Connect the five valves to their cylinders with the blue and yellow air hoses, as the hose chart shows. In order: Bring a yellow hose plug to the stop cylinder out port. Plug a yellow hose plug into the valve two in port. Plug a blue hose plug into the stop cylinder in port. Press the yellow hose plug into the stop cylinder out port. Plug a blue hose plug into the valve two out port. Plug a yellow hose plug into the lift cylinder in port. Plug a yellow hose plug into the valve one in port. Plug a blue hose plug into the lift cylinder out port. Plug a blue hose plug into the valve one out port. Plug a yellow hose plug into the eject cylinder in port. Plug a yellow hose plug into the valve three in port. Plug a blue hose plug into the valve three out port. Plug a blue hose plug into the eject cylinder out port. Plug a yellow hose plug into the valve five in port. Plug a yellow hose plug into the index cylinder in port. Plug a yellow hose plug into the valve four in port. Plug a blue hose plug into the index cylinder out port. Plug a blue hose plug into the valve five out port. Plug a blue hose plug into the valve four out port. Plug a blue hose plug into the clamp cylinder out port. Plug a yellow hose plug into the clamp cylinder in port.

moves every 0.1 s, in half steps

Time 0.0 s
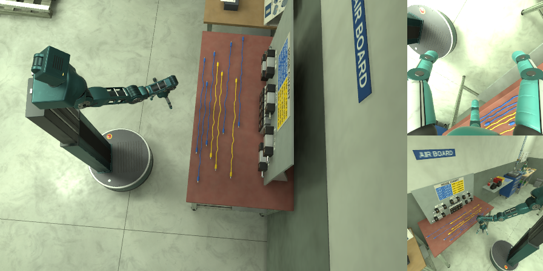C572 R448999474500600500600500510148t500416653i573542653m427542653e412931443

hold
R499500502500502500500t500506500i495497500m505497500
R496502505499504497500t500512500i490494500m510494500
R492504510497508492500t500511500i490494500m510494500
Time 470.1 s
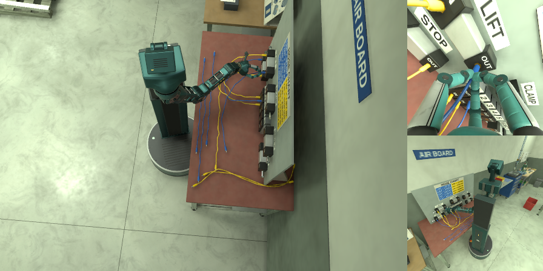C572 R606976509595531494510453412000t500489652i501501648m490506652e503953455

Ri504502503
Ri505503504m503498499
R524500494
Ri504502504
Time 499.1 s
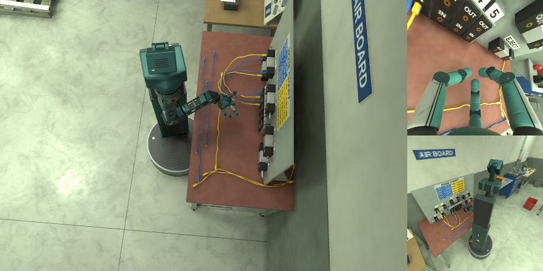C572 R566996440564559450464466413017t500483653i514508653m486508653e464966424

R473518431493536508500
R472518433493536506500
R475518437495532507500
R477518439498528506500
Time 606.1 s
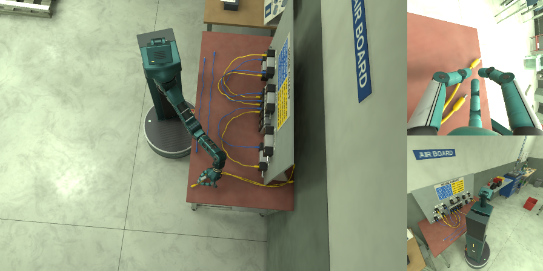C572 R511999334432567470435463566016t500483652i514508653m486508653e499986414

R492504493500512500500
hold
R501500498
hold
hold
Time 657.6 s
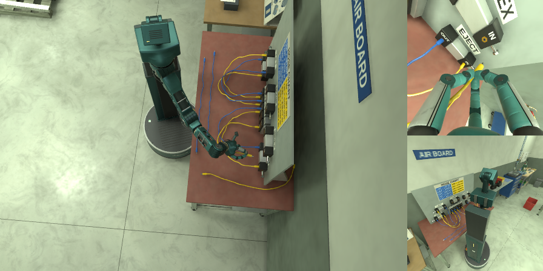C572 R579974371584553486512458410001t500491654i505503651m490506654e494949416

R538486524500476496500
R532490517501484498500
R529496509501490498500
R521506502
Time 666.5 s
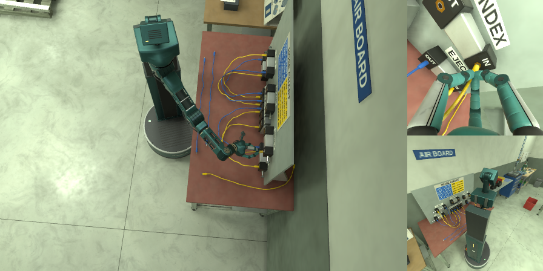C572 R596975374594533494511454412000t500490651i505503650m491505651e502940413

Rm503498499
Rt500504499i497498499m505497498
hold
Ri497498498
hold
Rt500503499i498499499
Rm504498498
hold
R521500502i498499499
R523500501
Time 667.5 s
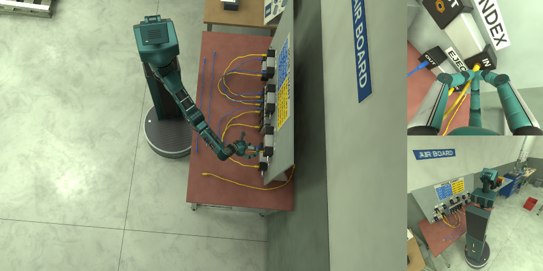C572 R596975374594533494511454412001t500490651i505503651m491505651e503939413

R525498501m505497498
R525498501t500504499i497498498
hold
Rm506497498
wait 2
R527500502
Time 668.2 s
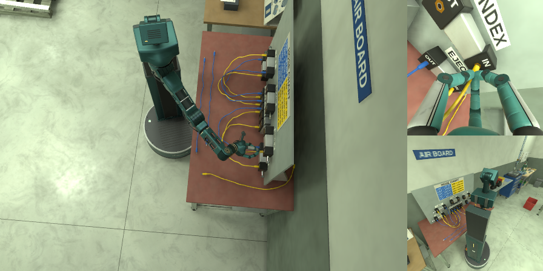C572 R596975374594533494511454412001t500490651i505503650m491505651e503939412

R529498503
R529498503
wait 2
Rt500503499m505497498
hold
Ri498499499
Rt500504499i497498499m506497498
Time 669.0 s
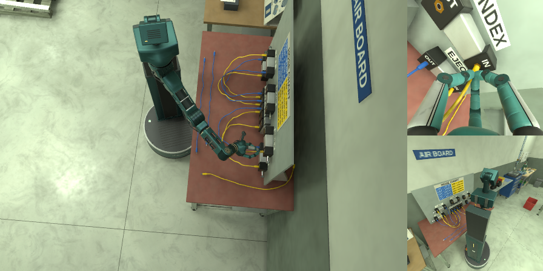C572 R597975374594533494511454412001t500490651i505503651m491505651e503938412

hold
Ri497498498
R529500503
R530498505
hold
Rt500503499i498499499m505497498
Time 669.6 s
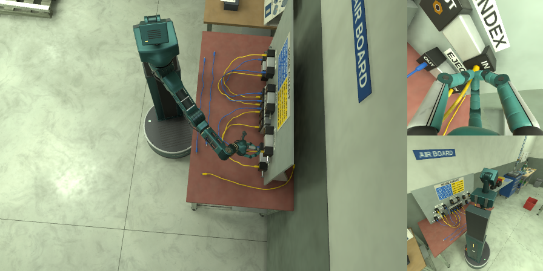C572 R598975375594533494511454412001t500490651i505503650m491505651e504938413

hold
Rm504498498
Ri499499499
hold
Rt500504499i497498498m506496498
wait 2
R516502502t500501499i500500499m504498498
R507502503t500497500i505503501m499501500
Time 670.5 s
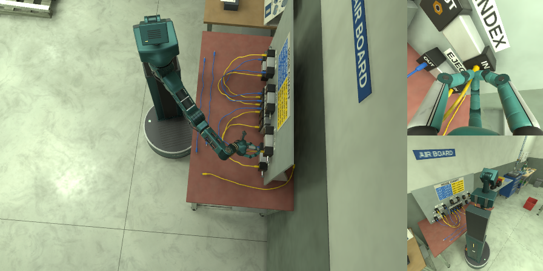C572 R597975375594533494510453412002t500490651i506503650m491505651e504938413

R499500502t500494501i508505502m496503501
R488496504500500500500t500494501i508505502m495503501
R480486503500500504500t500494502m495503502
R474470501502500507500t500498501m497501501
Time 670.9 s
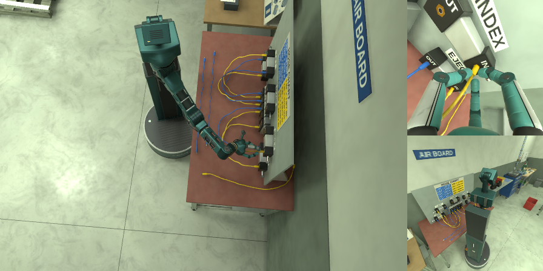C572 R596974375594534494511453412015t500484652i513508652m486508652e501943414

R472456500500500511500
R470454501499502513500
R465460497501508513500m501500500
R459468490502516512500
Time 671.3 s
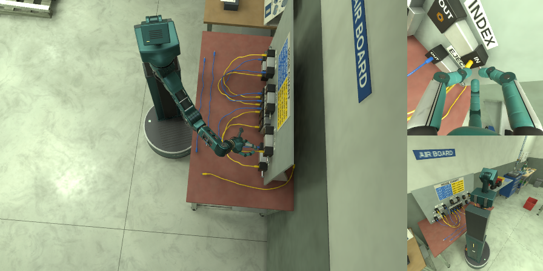C572 R589965375590542491513455412017t500483653i514508652m485508653e499945415

R448470484502524507500
R442472479500528504500
R436474473500534504500
R436476471502538505500
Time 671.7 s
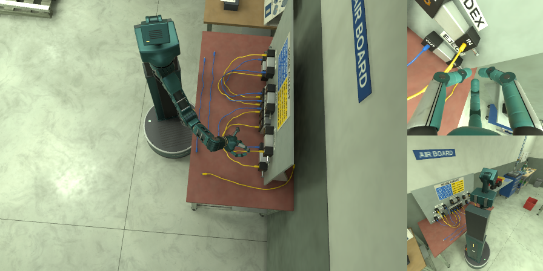C572 R575959369583547471493456411016t500483653i514508652m486508653e492952418

R441478470503538503500
R444480472503536503500
R449482476501534503500
R454482480501532503500
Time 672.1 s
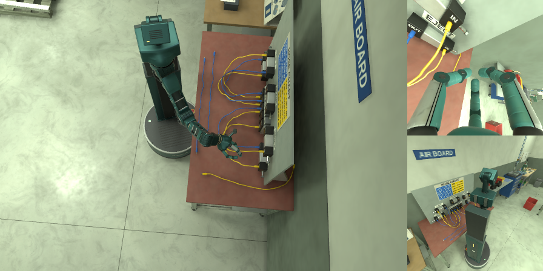C572 R563954362572550451472457414016t500483653i514508652m486508653e488956421

R457482483503530503500
R461484485503530503500
R462486483503530503500
R463486484503530503500
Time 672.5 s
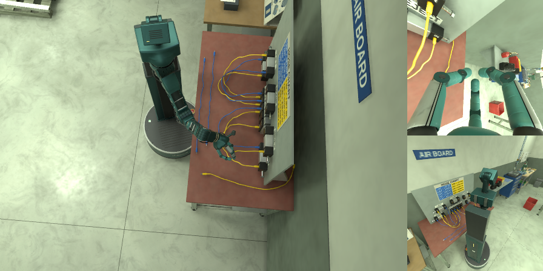C572 R554951358558553438454458422016t500483653i514508652m486508653e486958422

R462484483503530503500
R463484484501528503500
R463484484502530501500
R465486484504530501500
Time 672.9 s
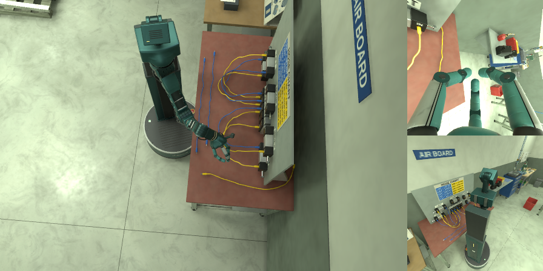C572 R547948355545554429441458431016t500483653i514508652m486508653e486958422

R467486485503530503500
R468486483501530503500
R468486483502530501500
R468486483502532501500
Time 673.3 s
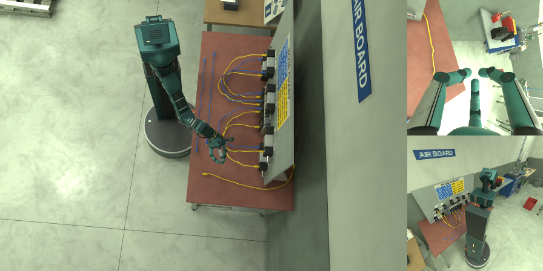C572 R539946351528556422428459444016t500483653i514508652m486508653e487957422

R469488486502532501500
R471488486502530501500
R473488487504530501500
R475490488504532501500
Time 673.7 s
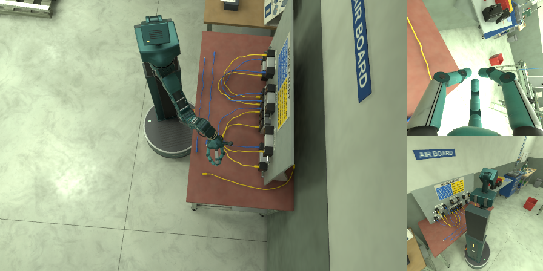C572 R532943348507559419416459463016t500483653i514508652m486508653e490955421

R475492488502532501500
R477492489502532501500
R478492489502532501500
R480492490502532501500
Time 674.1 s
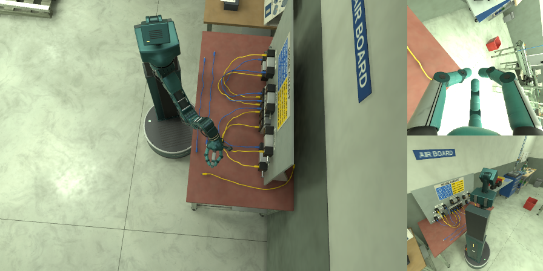C572 R526941345488560421410460483016t500483653i514508652m486508653e493953420

R481492488501532498500
R483494489501534498500
R488494491501530498500
R491496494502526501500
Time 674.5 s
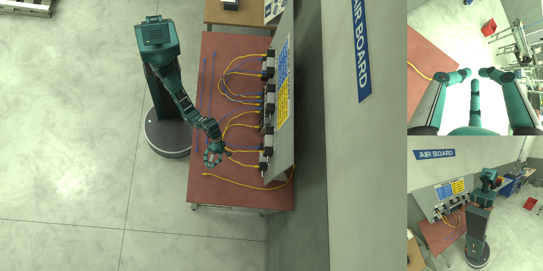C572 R522940343471561426408461504016t500483653i514508652m486508653e497950419

R493498497502518501500
R496498499500512500500
R498500499
hold
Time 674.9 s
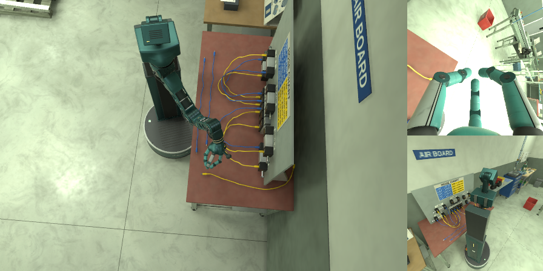C572 R521940343465561429409460511016t500483653i514508652m486508653e498948418

hold
R500502500
R500508500e500508500
R500518500e500518500
R500528500e500528500
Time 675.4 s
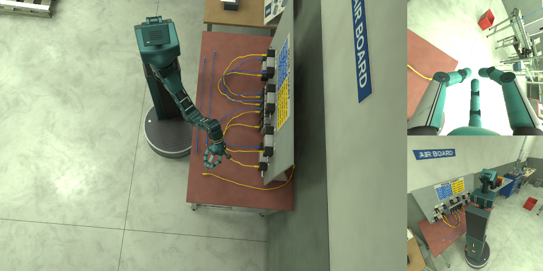C572 R521942343465561429409460511016t500483653i514508652m486508653e498950419

R500536500e500536500
R500544500e499544502
R500552500e497548503
R500550500e497546503
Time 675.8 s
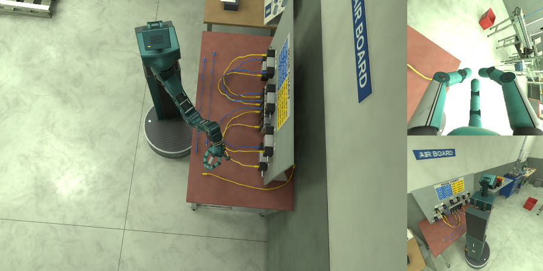C572 R521953343465561429409460510016t500483653i514508652m486508653e498959419

R500544500e497542501
R500540500e500540500
R500542500e500542500
R500540500e501540498
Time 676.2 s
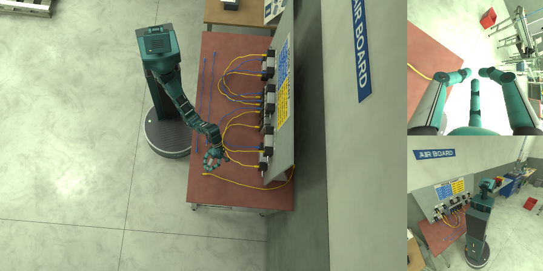C572 R521962343465561429409460510016t500483653i514508652m486508653e498968419

R500540500e501540498
R500538500e501540498
R500542500e500542500
R500540500e500542500
